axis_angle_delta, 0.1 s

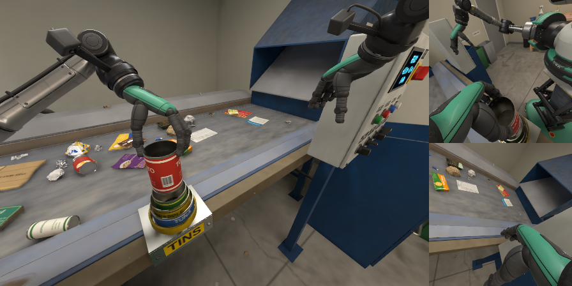R 536 -263 390, 0 0 -100, 100 0 0, 96, tips 15 -12 123, 21 106 124, 4 106 125, -13 107 122, -28 104 102. L 395 136 342, -34 -4 -94, -10 99 0, 65, tips 15 -6 124, 20 -86 125, 4 -87 125, -13 -82 122, -27 -83 109. Base. Camera 143 5 506, 87 6 -49, 6 -100 -1

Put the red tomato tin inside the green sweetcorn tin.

right position: 0.0 0.0 0.0
left position: -0.1 0.1 -0.2; rotation: 0.06 -1.00 0.00 1.0; gripper: 5.0; thumb: 0.0 -2.0 -0.1; index: -0.1 1.1 -0.1; middle: 0.0 0.7 0.0; ring: 0.1 0.3 0.0; little: 0.0 -0.1 0.0
base: 0.0 0.0 0.0
